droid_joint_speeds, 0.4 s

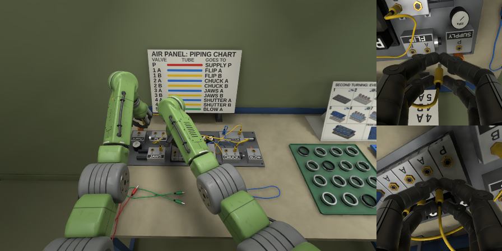R joints -27 35 33 33 28 -115 -1, 641 35 88, 18 -9 -98, 44 90 0, 0, tips 19 -7 147, 18 7 147, -18 10 147, -18 -11 147. L joints 1 27 48 41 45 -123 -56, 689 203 170, 27 -3 -96, 13 99 1, 0, tips 18 5 146, 18 -7 146, -18 -12 147, -18 11 147. Torso joints 776. Base. Head 0 46. Camera 116 1 744, 70 0 -72, 0 -100 0

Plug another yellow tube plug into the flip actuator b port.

[0.00, 0.01, -0.05, -0.01, -0.03, 0.07, -0.03, 1.00, 0.000, 0.057, -0.039, 0.000, -0.082, -0.060, 0.000, -0.088, -0.059, 0.000, 0.091, -0.062, 0.00, 0.01, -0.01, -0.01, 0.00, 0.01, 0.00, 1.00, 0.000, 0.000, 0.000, 0.000, 0.000, 0.000, 0.000, 0.000, 0.000, 0.000, 0.000, 0.000, 0.000, 0.000, 0.000, 0.000, 0.00, 0.00]
